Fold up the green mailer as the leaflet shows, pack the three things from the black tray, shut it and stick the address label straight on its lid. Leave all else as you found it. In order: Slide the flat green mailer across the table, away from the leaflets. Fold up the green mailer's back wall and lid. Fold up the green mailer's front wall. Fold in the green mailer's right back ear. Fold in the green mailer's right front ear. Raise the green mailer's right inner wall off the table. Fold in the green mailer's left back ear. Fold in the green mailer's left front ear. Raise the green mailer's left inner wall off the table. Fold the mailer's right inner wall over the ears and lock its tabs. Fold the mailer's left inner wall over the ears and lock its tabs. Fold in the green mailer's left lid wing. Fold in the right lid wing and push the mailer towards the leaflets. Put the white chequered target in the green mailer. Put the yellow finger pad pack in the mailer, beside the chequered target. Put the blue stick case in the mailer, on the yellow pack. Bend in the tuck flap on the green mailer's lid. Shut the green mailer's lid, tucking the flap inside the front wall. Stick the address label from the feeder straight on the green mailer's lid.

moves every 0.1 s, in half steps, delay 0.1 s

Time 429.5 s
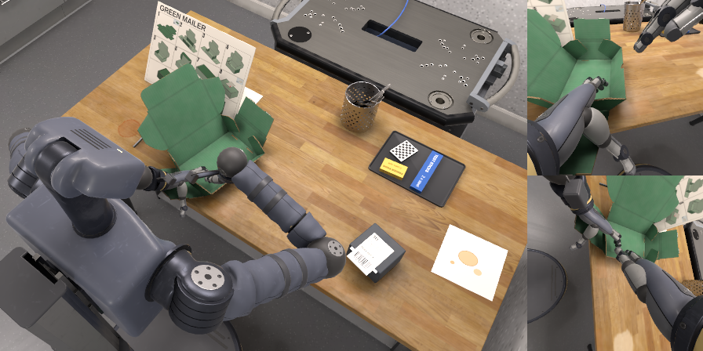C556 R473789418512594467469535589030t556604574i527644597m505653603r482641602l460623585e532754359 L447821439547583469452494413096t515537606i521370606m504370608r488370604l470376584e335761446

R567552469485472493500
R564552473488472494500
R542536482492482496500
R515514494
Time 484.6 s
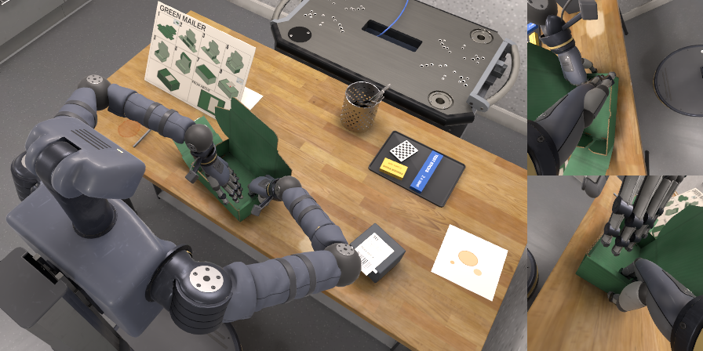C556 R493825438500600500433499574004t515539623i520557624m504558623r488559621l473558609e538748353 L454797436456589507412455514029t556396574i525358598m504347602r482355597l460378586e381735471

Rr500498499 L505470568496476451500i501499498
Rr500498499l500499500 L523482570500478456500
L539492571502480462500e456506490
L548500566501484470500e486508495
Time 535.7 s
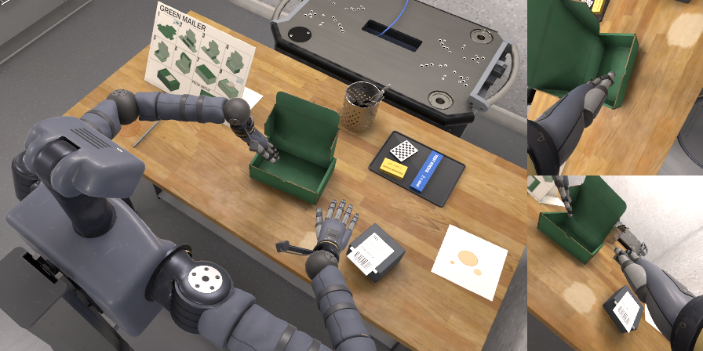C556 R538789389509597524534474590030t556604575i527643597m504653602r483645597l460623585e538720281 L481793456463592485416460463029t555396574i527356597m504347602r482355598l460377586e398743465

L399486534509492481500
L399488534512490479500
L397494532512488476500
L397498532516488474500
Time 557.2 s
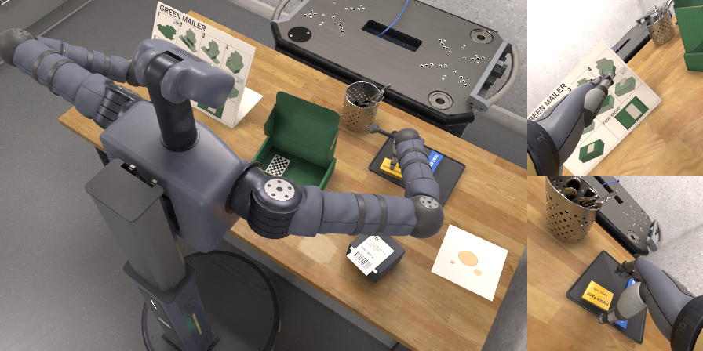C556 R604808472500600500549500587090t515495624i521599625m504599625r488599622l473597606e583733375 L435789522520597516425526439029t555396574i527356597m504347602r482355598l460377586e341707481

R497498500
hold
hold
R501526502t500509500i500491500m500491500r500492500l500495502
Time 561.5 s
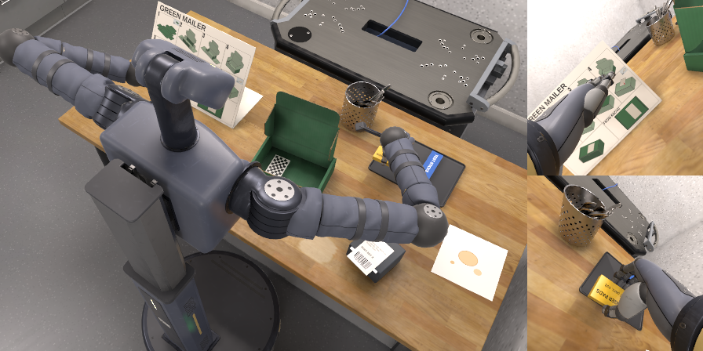C556 R591798467502600500551500586045t515510624i521570625m504570625r487569622l472585609e583730369 L435789522520597516425526439029t555396574i527356597m504347602r482355598l460377586e341707481

R417434466497504500500e501476477
R416434465496504498500t499519498l500499500e501476487
R417436466496504498500e501480494
R420440471498500497500e501482504
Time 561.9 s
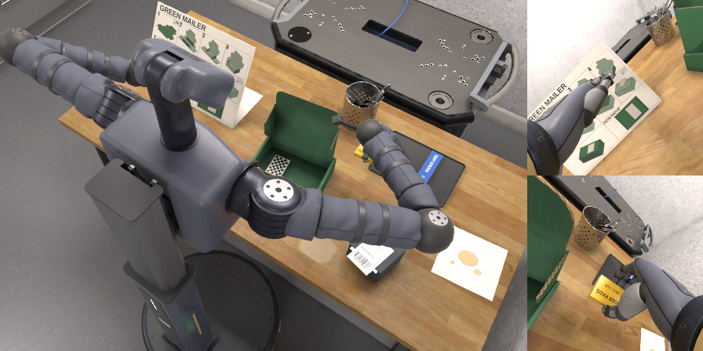C556 R574784459503600498554500584045t515510624i521570625m504570625r487569622l472584609e583725363 L435789522520597516425526439029t555396574i527356597m504347602r482355598l460377586e341707481

R425444478497492492500e502482513
R430452484496482488500
R434462491494476485500
R436476499494474485500
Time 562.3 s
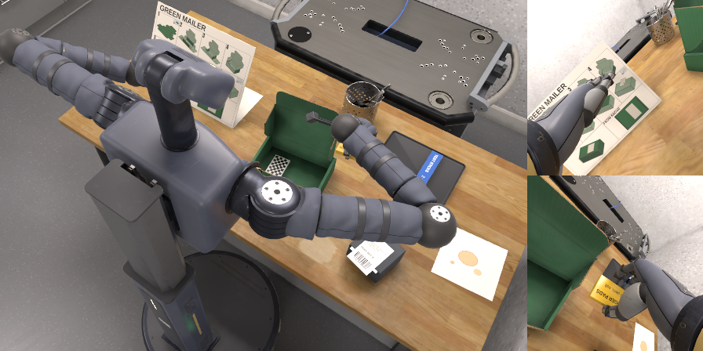C556 R558772455511599497547497588045t514510624i521570625m504570625r487570622l472583609e584722364 L435789522520597516425526439029t555396574i527356597m504347602r482355598l460377586e341707481

R432492505495476486500
R423508506497486490500
R416522506498498494500e492516595
R414536507498508501500e481528604
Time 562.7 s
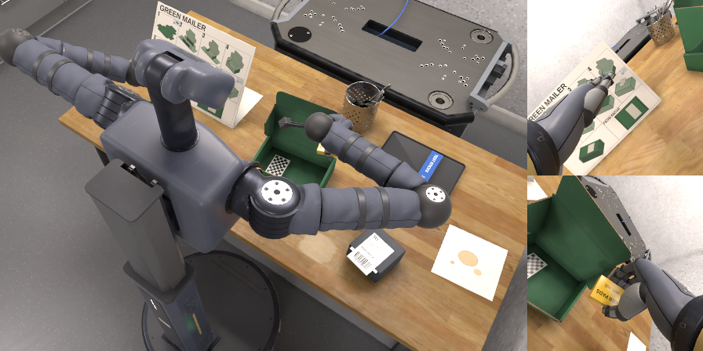C556 R543772456521598497534496594045t514510624i521570625m504570625r487570622l472583609e584722376 L435789522520597516425526439029t555396574i527356597m504347602r482355598l460377586e341707481

R417548508499514506500e477544598
R430562506501514512500e474554570
R447574506503512518500e482560530
R471588504508508524500e491558484
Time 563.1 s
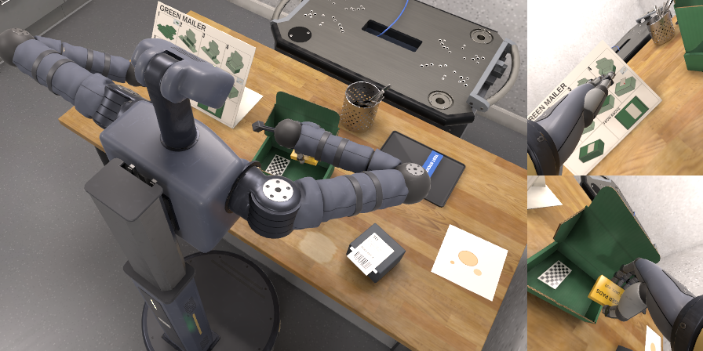C556 R526783457515599495543498590045t514510624i521570625m504570625r487570622l472583609e580731396 L435789523520597516425526439029t555396574i527356597m504347602r482355598l460377586e341707481

R490592503510502527500e499548451
R499560498506500518500
hold
hold
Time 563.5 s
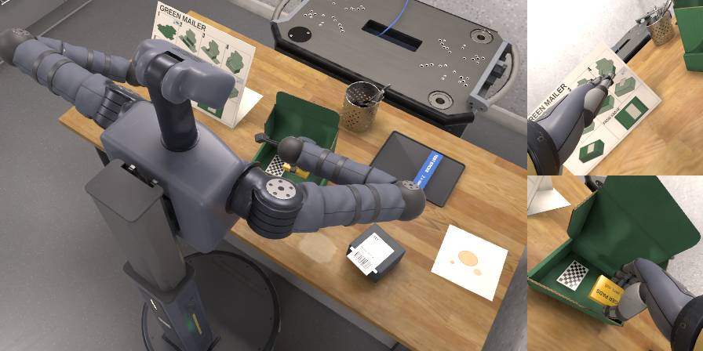C556 R523798458500600499545501589045t514510624i521570625m504570625r487570622l472583609e578741391 L435789522520597516425526439029t555396574i527356597m504347602r482355598l460377586e341707481

hold
hold
hold
R503500500
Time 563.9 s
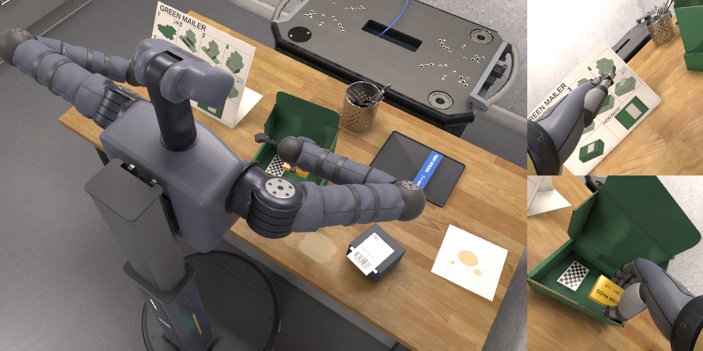C556 R523798458500600499545501589045t514510624i521570625m504570625r487570622l472583609e578741390 L435789522520597516425526439029t555396574i527356597m504347602r482355598l460377586e341707481

hold
hold
hold
hold
R509528516
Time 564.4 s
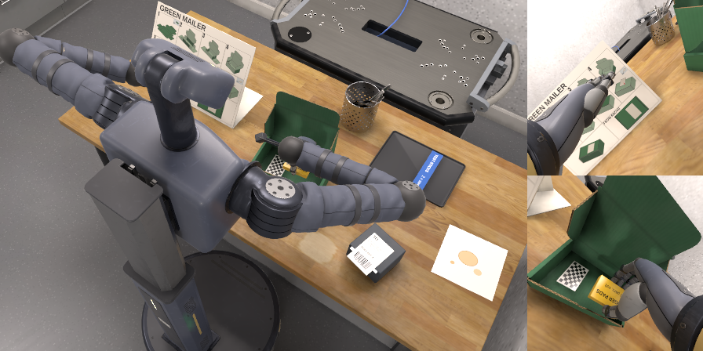C556 R523798458500600499545501589045t514510624i521570625m504570625r487570622l472583609e578741390 L435789522520597516425526439029t555396574i527356597m504347602r482355598l460377586e341707481

R516558533
R516574533
R512574523e488530504
R507570513e488526504
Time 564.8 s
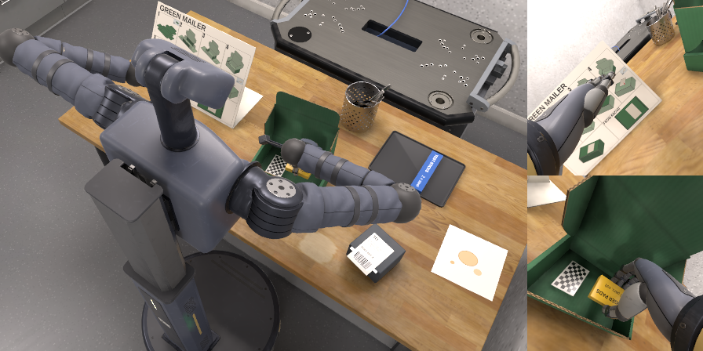C556 R525809463500600499545501589045t514510624i521570625m504570625r487570622l472583609e577745391 L435789522520597516425526439029t555396574i527356597m504347602r482355598l460377586e341707481

R502564506503500500500e487526502
R501554502
R500544500
R500524500
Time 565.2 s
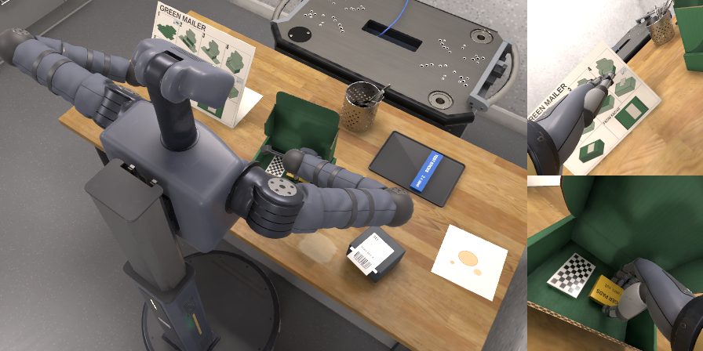C556 R526823465500600500545500589045t514510624i521570625m504570625r487570622l472583609e574751391 L435789522520597516425526439029t555396574i527356597m504347602r482355598l460377586e341707481

hold
hold
hold
R500500500
hold
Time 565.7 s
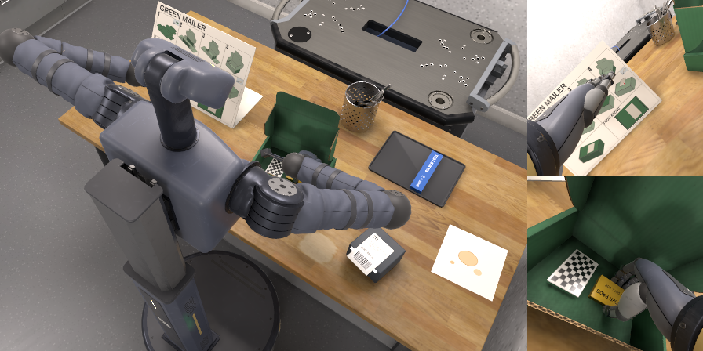C556 R526825465500600500545500589045t514510624i521570625m504570625r487570622l472583609e573753391 L435789522520597516425526439029t555396574i527356597m504347602r482355598l460377586e341707481

hold
hold
R500500500
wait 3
Rt500513499i500494499m500497499r500498500l500499500
Rt500504500i500498500m500499500r500499500l500499500
Rt500499500i500501500m500501500r500501500l500501500
Rt500498500i500502500m500502500r500502500l500503500
Rt500497500i500503500m500504500r500504500l501502500
Rt500496500i500505500m500505500r500505500l500504500
Rt500493500i500514500m500513500r500515500l500507499
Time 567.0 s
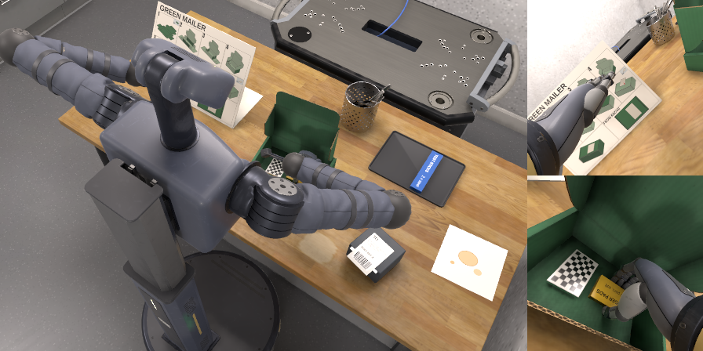C556 R526825465500600500545500589052t514507624i521573626m504574625r487573622l473585609e573753391 L435789522520597516425526439029t555396574i527356597m504347602r482355598l460377586e341707481

Rt501497500i500512500r500512500l500505500
Rt501502500m500508500r500509499l501500500
Rt501505500l500497501
Rt500504500l499501500
